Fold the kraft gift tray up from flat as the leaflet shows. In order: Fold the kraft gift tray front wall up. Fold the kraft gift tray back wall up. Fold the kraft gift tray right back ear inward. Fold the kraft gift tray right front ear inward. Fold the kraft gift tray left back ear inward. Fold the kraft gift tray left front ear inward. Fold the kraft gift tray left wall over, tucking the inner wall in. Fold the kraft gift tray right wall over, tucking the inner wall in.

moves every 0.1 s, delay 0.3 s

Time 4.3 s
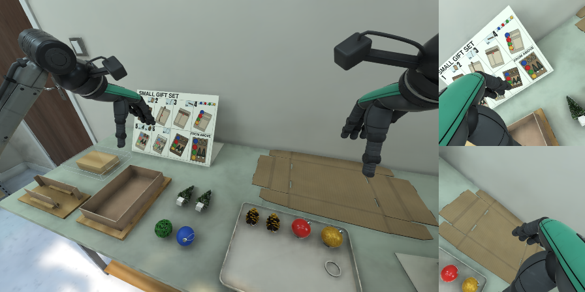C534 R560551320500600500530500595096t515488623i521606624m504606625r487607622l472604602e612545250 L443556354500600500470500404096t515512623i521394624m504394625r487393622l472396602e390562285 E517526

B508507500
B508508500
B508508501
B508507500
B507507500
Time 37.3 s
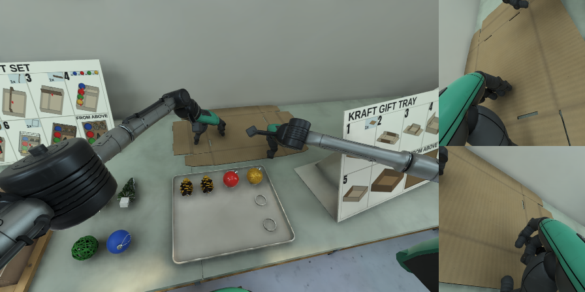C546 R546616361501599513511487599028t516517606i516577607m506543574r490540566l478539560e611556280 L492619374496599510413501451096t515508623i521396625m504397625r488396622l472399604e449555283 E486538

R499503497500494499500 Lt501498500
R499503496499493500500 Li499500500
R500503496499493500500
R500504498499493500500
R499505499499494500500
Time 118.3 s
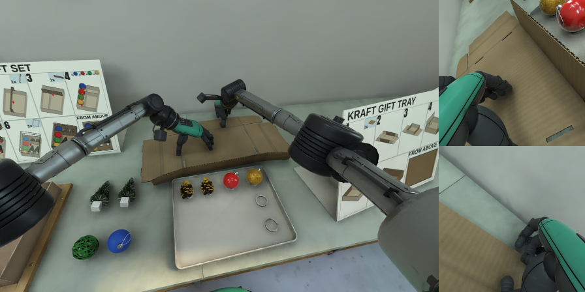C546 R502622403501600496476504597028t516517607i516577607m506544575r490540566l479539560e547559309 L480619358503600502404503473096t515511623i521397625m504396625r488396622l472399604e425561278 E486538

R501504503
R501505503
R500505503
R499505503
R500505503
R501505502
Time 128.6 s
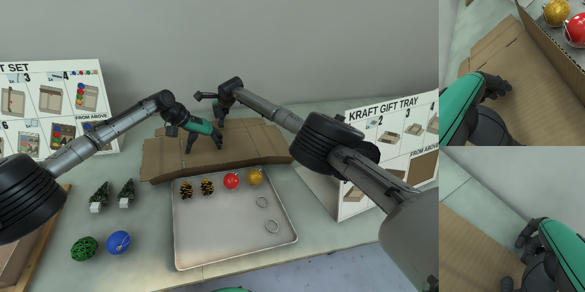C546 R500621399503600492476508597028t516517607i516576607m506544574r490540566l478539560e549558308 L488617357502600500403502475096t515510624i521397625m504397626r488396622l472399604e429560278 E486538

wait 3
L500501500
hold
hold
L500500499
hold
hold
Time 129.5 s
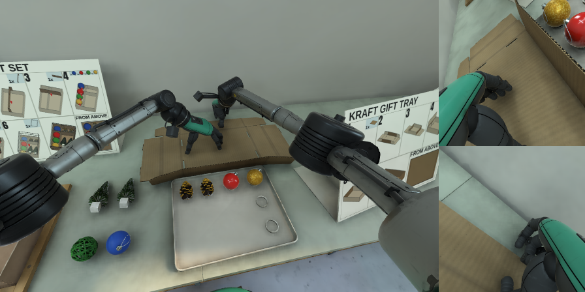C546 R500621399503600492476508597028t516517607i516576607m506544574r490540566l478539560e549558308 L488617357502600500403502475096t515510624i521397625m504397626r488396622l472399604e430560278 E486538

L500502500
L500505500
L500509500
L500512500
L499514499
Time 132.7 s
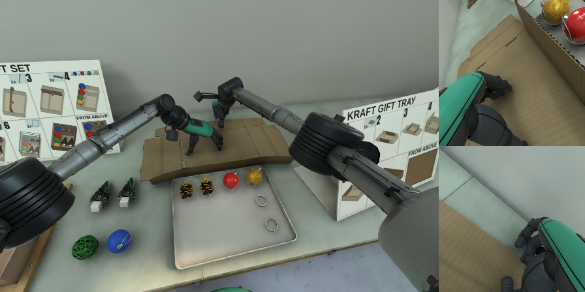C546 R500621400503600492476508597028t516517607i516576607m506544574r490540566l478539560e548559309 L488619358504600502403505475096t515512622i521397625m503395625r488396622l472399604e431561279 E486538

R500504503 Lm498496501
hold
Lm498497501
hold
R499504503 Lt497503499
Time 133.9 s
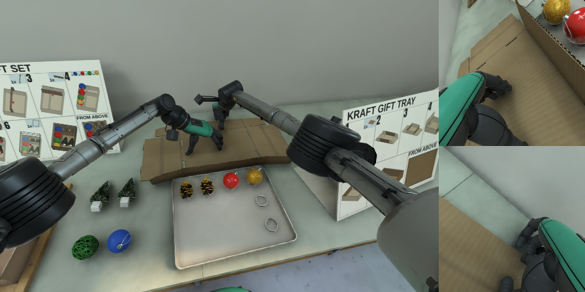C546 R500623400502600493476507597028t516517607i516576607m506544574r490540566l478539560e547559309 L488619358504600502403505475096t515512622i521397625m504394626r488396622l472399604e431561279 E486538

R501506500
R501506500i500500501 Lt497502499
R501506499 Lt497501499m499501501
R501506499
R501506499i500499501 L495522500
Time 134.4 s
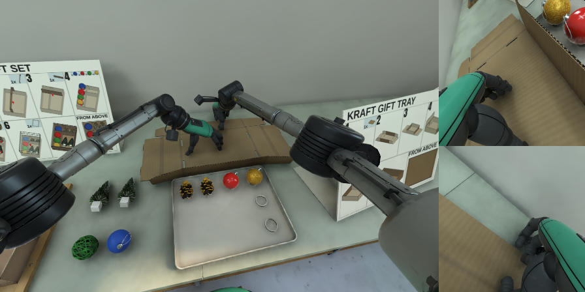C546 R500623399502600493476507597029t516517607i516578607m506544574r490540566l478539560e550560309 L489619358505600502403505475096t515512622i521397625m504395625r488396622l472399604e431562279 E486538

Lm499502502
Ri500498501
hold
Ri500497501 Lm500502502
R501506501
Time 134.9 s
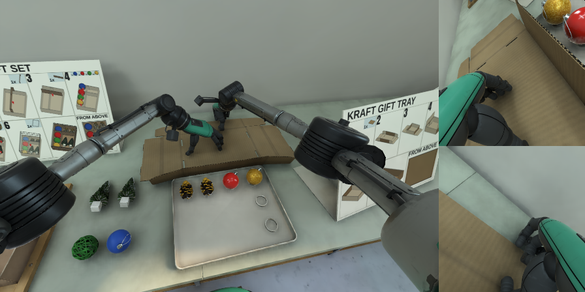C546 R501623398502600493476507597029t516517607i516578608m506544574r490540566l478539560e551560309 L489619358505600502403505475096t515512621i521397625m504395625r488396622l472399604e431562279 E486538

Lm500503503
Ri500496500
Lt496501500
hold
Ri500495500 Lm499503502
R501507499 Lm499503502
R501507498 Lm499504502
R501507498
Ri501493499
Ri501492499
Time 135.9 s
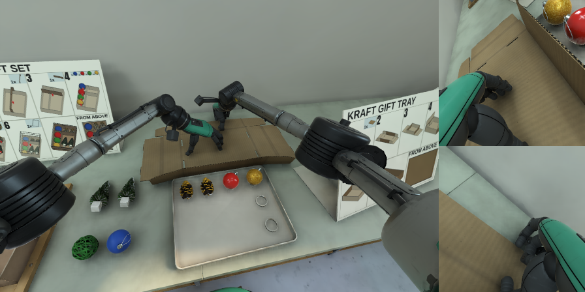C546 R501622398502600494476507597030t516517607i516579608m506544574r490540566l478539560e553560308 L489619358505600502403505475096t515513622i521397625m504395625r488396622l472399604e431562279 E486538

hold
Ri501491498
Ri501490498
Lm499504502
Ri501489498
R501507499
R501507498 Lt495499499
R501507497i502488497
R501507497i502487497 Lt495499500
hold
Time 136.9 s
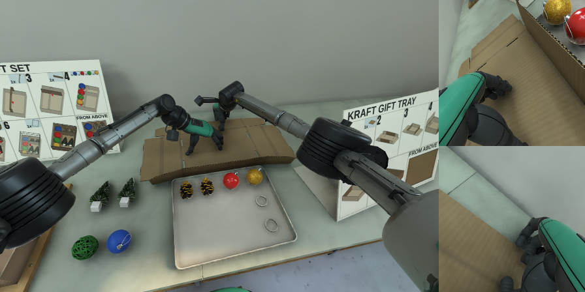C546 R501623398502600493476507597030t516517607i516580608m506544574r490540566l478539560e553561308 L489619358505600502403505475096t515514621i521397625m504396625r488396622l472399604e431562279 E486538

Ri502485497
Ri502485496
Ri502484496
hold
Ri502483495
Ri503483495
R501506497i503482495
R501504497 Lm499505503
R501501497i503481494 Lt494499500
R500499498
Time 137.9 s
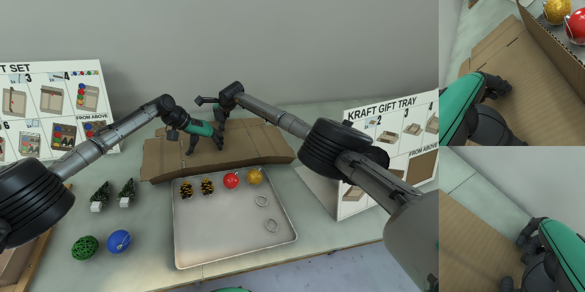C546 R501622397502600493476507597030t516517607i516580608m506544574r490540566l478539560e553561308 L489619358505600502403505475096t515514621i521397625m504396625r488396622l472399604e431562279 E486538

R500499498i503480493
Lm497504503
hold
Ri503480492
hold
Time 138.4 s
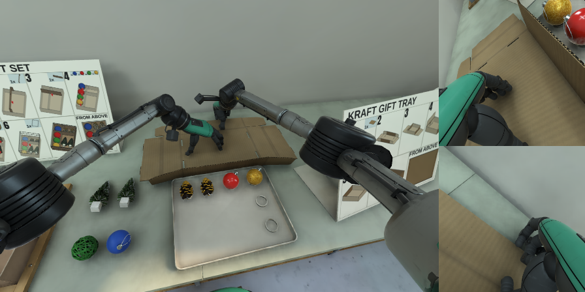C546 R501621397502600493476507597030t516517607i516579608m506544574r490540566l478539560e554560308 L489619358505600502403506475096t515514621i521397625m505396625r488396622l472399604e431562279 E486538

Lm497504502
Ri503480492
Lm496504502
Ri503479491 Lt494498500
Lm496503502
R500502497i504479491
R500500496 Lt494498500
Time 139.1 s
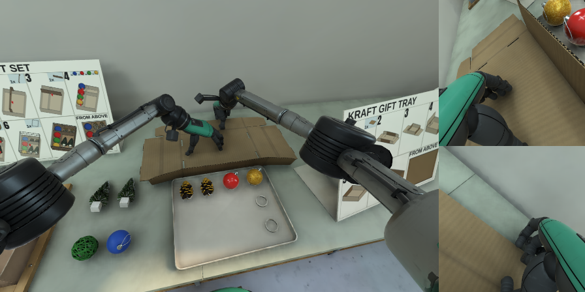C546 R501621397502600493476507597029t516517607i516578608m506544574r490540566l478539560e554560308 L489619358506600502403506475096t515514621i521397625m505397625r488396622l472399604e431562279 E486538

R500500496 Lm496503502
R500501496
Ri503479491
R499504496 Lt493498500m495503502
hold
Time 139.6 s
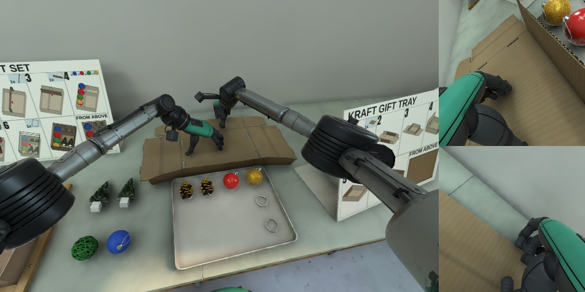C546 R501619397502600493476507597029t516517607i516578608m506544574r490540566l478539560e555559308 L489619358506600502403506476096t515514621i521397625m505396625r488396622l472399604e431562279 E486538

hold
Ri504479490
hold
Ri504478490
hold
hold
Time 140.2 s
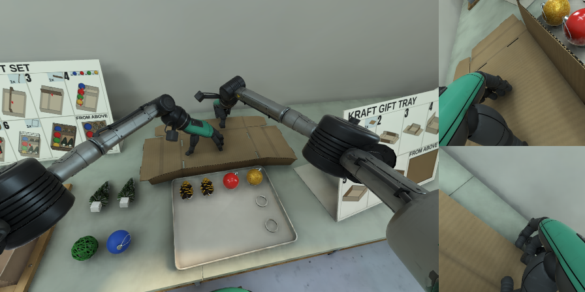C546 R501618397502600493476507597029t516517607i516578607m506544574r490540566l478539560e556559308 L489619358506600502403506476096t514514620i521397625m504396625r488396622l472399604e431562279 E486538

R500503496 Lm495502503
R500502496
R500502496
R500502496 Lt494499500
R500502496
R500503496i503480492
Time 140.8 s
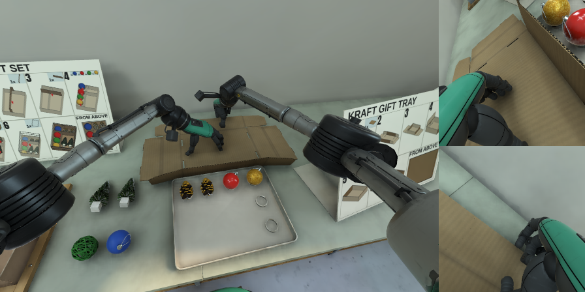C546 R502618397502600493476507597029t516517607i516577607m506544574r490540566l478539560e556559308 L489619358506600502403506476096t514514621i521397625m504396625r488396622l472399604e431562279 E486538

hold
Ri503483494
hold
Ri502484495 Lt495499500
Ri502485496
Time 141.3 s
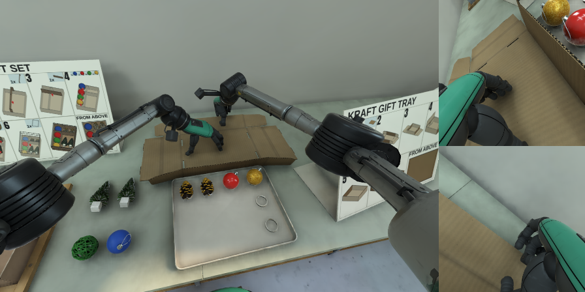C546 R502616397502600493476507597027t516517607i517573605m506544574r490540566l478539560e557558309 L489619358506600502403506476096t514514621i521397625m504396625r488396622l472399604e431562279 E486538

hold
Ri502486497
hold
Ri502486497 Lm495503502
R500507497
R501505497i502486496
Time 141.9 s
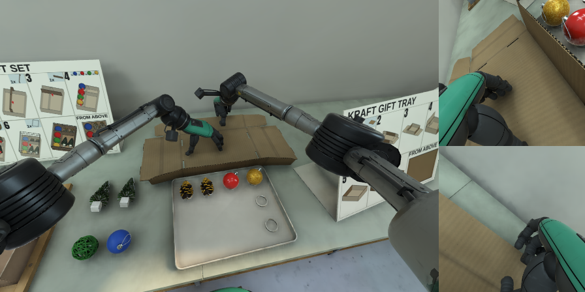C546 R502616397502600493476507597028t516517607i516575607m506544574r490540566l478539560e557559309 L489619358506600502403506476096t514514621i521397625m504396625r488396622l472399604e431562279 E486538

R501503496 Lt496499500
R501503496
R501503495i502486495
R501503495 Lm495502501
R501504495 Lt496499500
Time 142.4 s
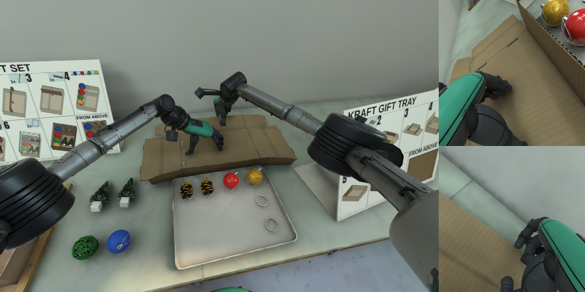C546 R502614396502600493476507597028t516517607i516576608m506544574r490540566l478539560e558558309 L489619358506600502403506476096t514514621i521397625m504396625r488396622l472399604e431562279 E486538

R501504495i502486495
R501505495i502487495 L493521501t497499500
R501507496i502487495
hold
Lm495503503
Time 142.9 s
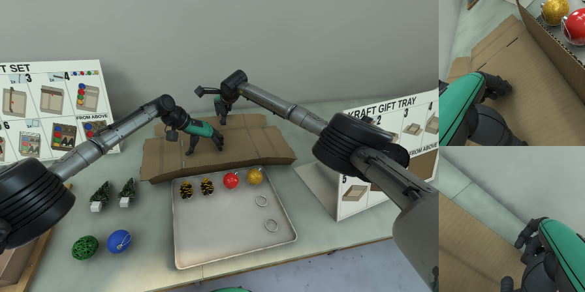C546 R502612395502600494476507597028t516517607i516576607m506544574r490540566l478539560e561558309 L489619358505600502403506476096t514514620i521397625m504396624r488396622l472399604e431562279 E486538

Ri501489497
hold
hold
R501507495
R502505493i501490498 Lm496504502
R502504492
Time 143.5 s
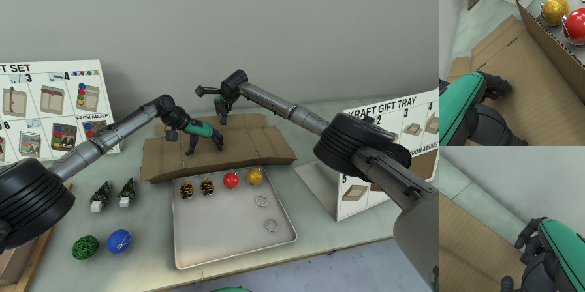C546 R502612394502600494477507597028t516517607i516575606m506544574r490540566l478539560e561558309 L489619358506600502403506476096t514513621i521397625m504396625r488396622l472399604e431562279 E486538

R502504492 Lm496504503
R502505492i501490499
R502506492
R502506491
R502507492i500491500
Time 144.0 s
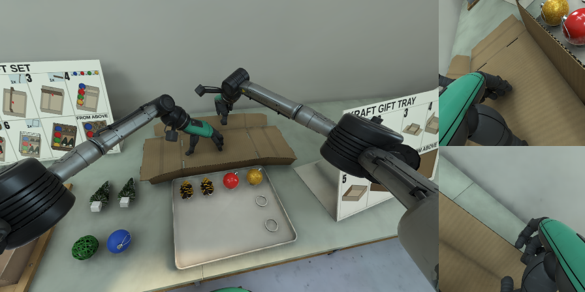C546 R503610392502600494476506597028t516517607i516575606m506544574r490540566l478539560e564558308 L489619358506600502403506476096t514513620i521397625m504396625r488396622l472399604e431562279 E486538

R502509495i500493500
Ri500495501
L494522502m497505502
Ri499497502
Ri499498502
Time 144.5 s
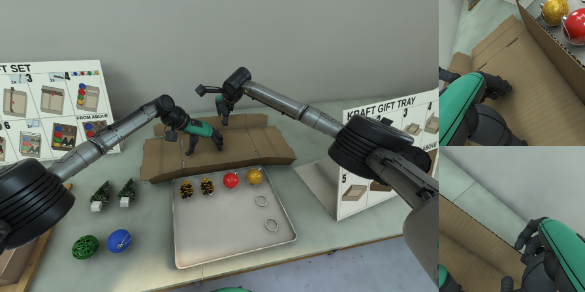C546 R503608389502600494476506597026t516517607i517572606m506544574r490540566l478539560e568558308 L489619358506600502403506476096t514513621i521397625m503395626r488396622l472399604e431562279 E486538

Ri499499503
Ri499499503
Ri499499503
Lm497505502
R501512498i499497501 Lt498500500
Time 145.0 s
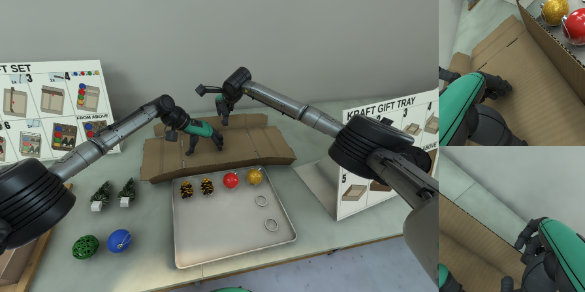C546 R505608389501600494479506598028t516517607i516575607m506544574r490540566l478539560e567558307 L490619359506600502403506479096t514513620i521397625m504396625r488396622l472399604e430562282 E486538

R502512495i500496500
R503511493 L493522501
R503511492i500492500
R503511492i501491500
R503512492i501490500 Lm497506502
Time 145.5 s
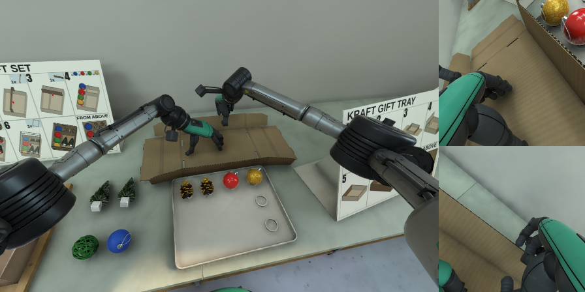C546 R503608388501600495476505597031t516517607i515581608m506544574r490540566l478539560e570558307 L489619358506600502403506476096t514513620i521397625m504396625r488396622l472399604e431562279 E486538

R503512493i501490500
R503513493
R503512494i500494501
Ri499498502 L494523501
hold
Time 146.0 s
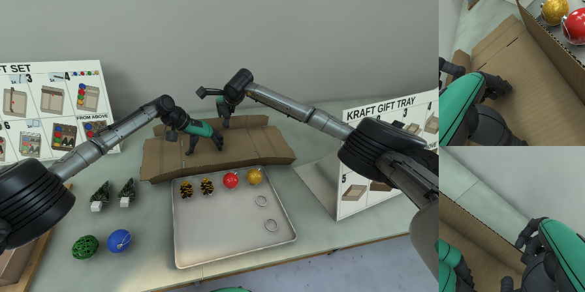C546 R506608385501600495479506598027t516517607i517574606m506544574r490540566l478539560e572559305 L490620359505600502403506478096t514513620i521397625m504396625r488396622l472399604e430562282 E486538

Ri499502503 Lm498506503
Ri498503503
Ri498505504
Ri498506504
Ri498506504
Ri498505504 Lm498507503
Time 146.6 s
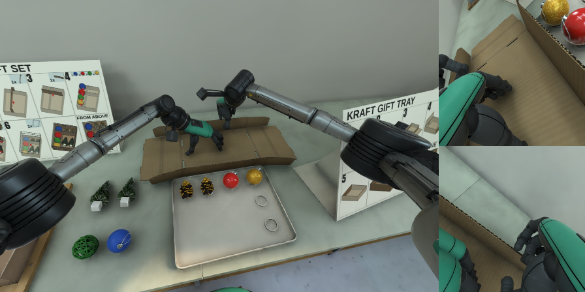C546 R506608383501600494479506597026t516517607i517571606m506544574r490540566l478539560e573559305 L490620359506600502403506478096t514514620i521397625m504396625r488396622l472399604e430562282 E486538

Ri498505504 Lt499499500
hold
hold
L493522502
L495520502t499500501
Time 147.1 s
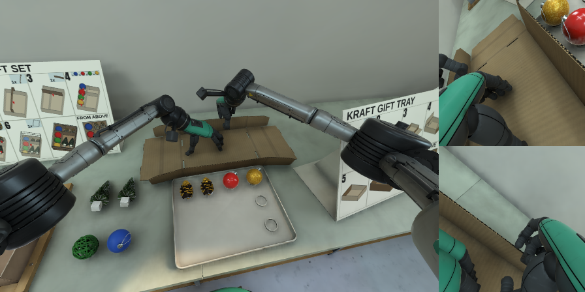C546 R506607383501600494479506598029t516517607i516577607m506544574r490540566l478539560e573559305 L490620359506600502403506478096t514514620i521397625m504396625r488396622l472399604e430562282 E486538

Ri499501503 L496518502m498507503
L497513502497499505500m498507503
R502513500i499500503 L498507501t499499500
L499502501
L500498501t501499501m499507502
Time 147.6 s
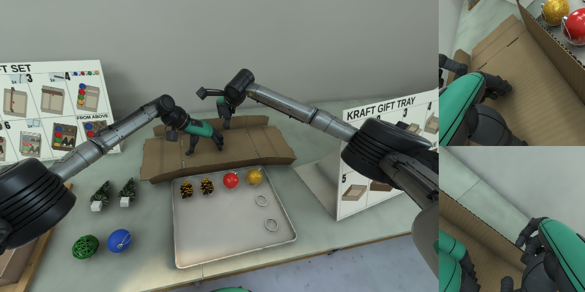C546 R506607384501600495479505598030t516517607i516579608m506544574r490540566l478539560e573559305 L490619359505600502403506478096t514514621i521397625m504396625r488396622l472399604e430562282 E486538

Ri499499503 L498495500498499503500t502497503
L496495498m500503500
L490496497m501496498
Ri499498503 L484498496m501494497
L483501496
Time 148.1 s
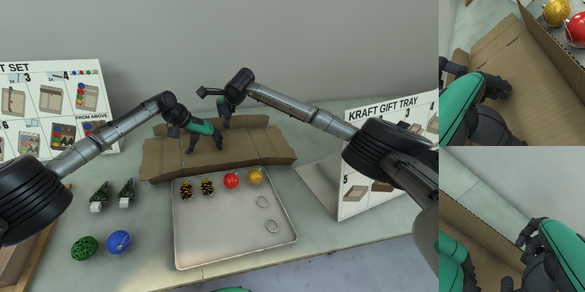C546 R504607383501600495476505597029t516517607i516579608m506544574r490540566l478539560e574558305 L489617357502600500403501475096t515511623i521397625m503403628r488396622l472399604e430560278 E486538

L486503497
L488503497
Ri499498503 L489504497
L491504499
Ri499499502 L495502500
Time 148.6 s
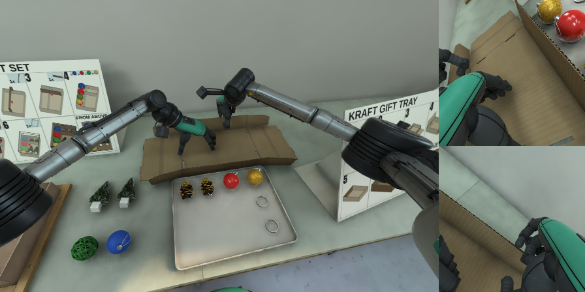C546 R505607383501600495476505597029t516517607i516577608m506544574r490540566l478539560e574558305 L481616354501600500403501475096t515510624i521397625m504397625r488396622l472399604e423561276 E486538

L498501500
hold
Ri499501503
hold
Ri499502504
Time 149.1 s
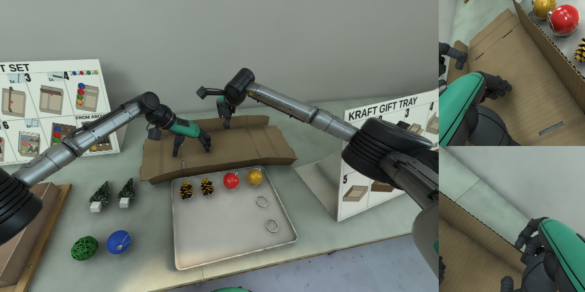C546 R505607383501600495476506597028t516517607i516575607m506544574r490540566l478539560e574558305 L478617353501600500403501475096t515510624i521397625m504397625r488396622l472399604e421562275 E486538

hold
Ri499503504 L500502502
hold
hold
Ri499503504
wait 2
Ri499503504 L500502502
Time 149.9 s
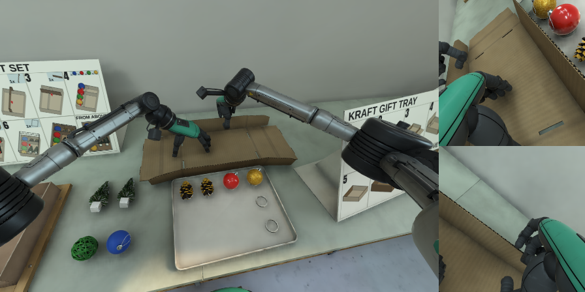C546 R504607383501600494476506597028t516517607i516576607m506544574r490540566l478539560e574558305 L478617354501600499403501475096t515510624i521397625m504397625r488396622l472399604e421562275 E486538

L500506502
L501510501
L500512501
L499514500m500499501
Lm500498501
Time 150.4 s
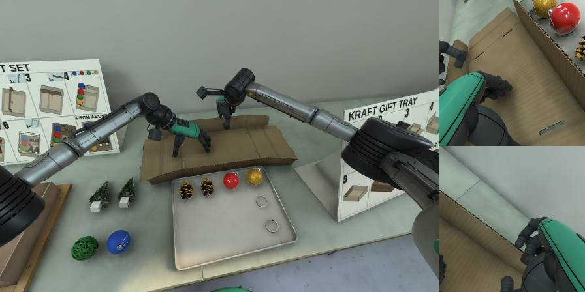C546 R504607383501600495476506597029t516517607i516578607m506544574r490540566l478539560e574558305 L478618354501600500403501475096t515510624i521397625m504397625r488396622l472399604e422562275 E486538

R502513499i499500503 L499511500
Ri499499503 Lt500498501m500497502
hold
Ri499498503
Lm500496501
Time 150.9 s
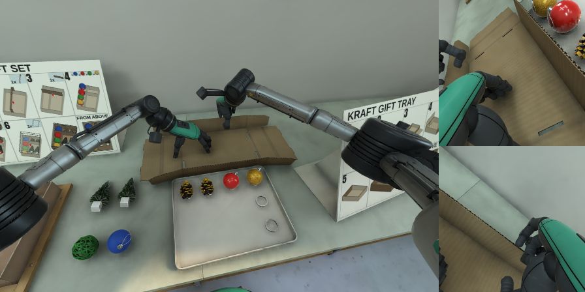C546 R504607383501600495476505597030t516517607i516579608m506544574r490540566l478539560e574559306 L478619355503600501403503474096t515511623i521397625m504398624r488396622l472399604e422563276 E486538

Ri500497502 Lm500496501
Lt500498500
Lt500498501m500495501
R503512496 L500511500
R504511494 L500510500t500497501
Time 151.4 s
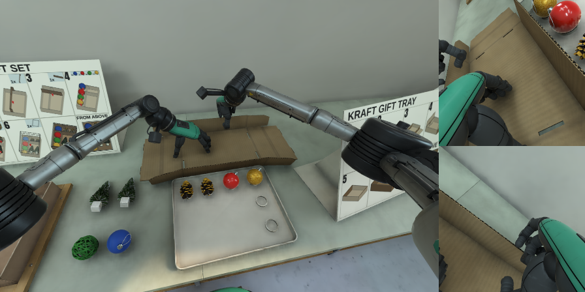C546 R505607383501600495476505597029t516517607i516578608m506544574r490540566l478539560e574558306 L478619355503600501403503474096t515511624i521397625m504398625r488396622l472399604e422563275 E486538

R504511493 Lm499495501
R504511492
R504512492 Lm499495500
R503512493 Lm499494500
R503512494
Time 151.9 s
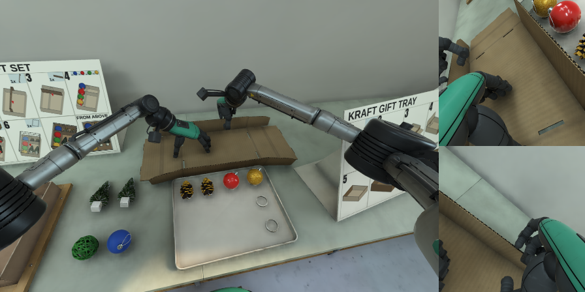C546 R505607381502600494476506597028t516517607i516576608m506544574r490540566l478539560e577559305 L478618355503600501403503474096t515510624i521397625m504397626r488396622l472399604e422563275 E486538

R503512493i499503502
R502512495
Ri499504502 Lt500498500
Ri499505503
hold
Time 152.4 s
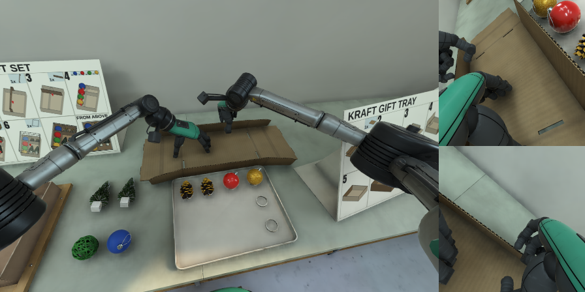C546 R506608377502600494476506597027t516517607i516574607m506544574r490540566l478539560e579559304 L478618355503600501403503474096t515510624i521397625m504397626r488396622l472399604e422563275 E486538

Ri498506503 Lm499494499
Ri498507503
Lt500497500m499493499
Ri498508503 Lt500495501
Lm500496500
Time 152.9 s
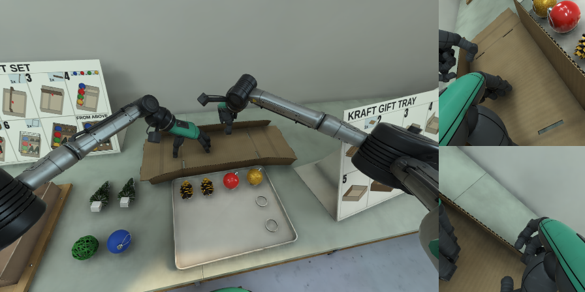C546 R506608377502600494476506597027t516517607i516574607m506544574r490540566l478539560e579559304 L478619355503600501403503474096t515510623i521397625m504395625r488396622l472399604e422563275 E486538

R502510500 Lm500496501
R502511498i498507504 Lm500497501
R503513496
R503514495
R503514496 Lm500498501
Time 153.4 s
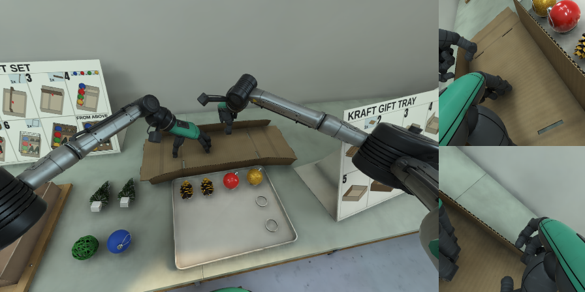C546 R506608377502600494476506597029t516517607i516577607m506544574r490540566l478539560e579559304 L478619355502600501403502474096t515510623i521397625m504394625r488396622l472399604e422563275 E486538

R503513497
R503513497 Lt501496501
R503514497 Lm500499501
R503513498i498508504
R502511500i498509504
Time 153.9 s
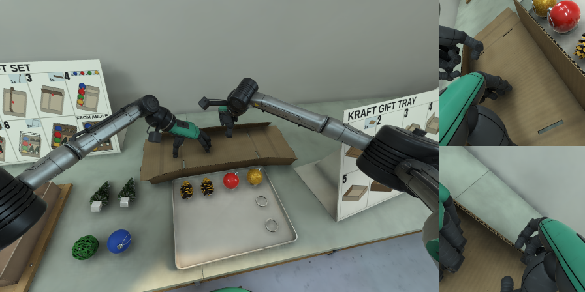C546 R507610374502600494476506597028t516517607i516576607m506544574r490540566l478539560e581560303 L478619355503600501403503474096t515509623i521397625m504395625r488396622l472399604e422563275 E486538

hold
Ri498510504 Lm500500501
Ri498511504
hold
Lm500501500
Ri498512504
hold
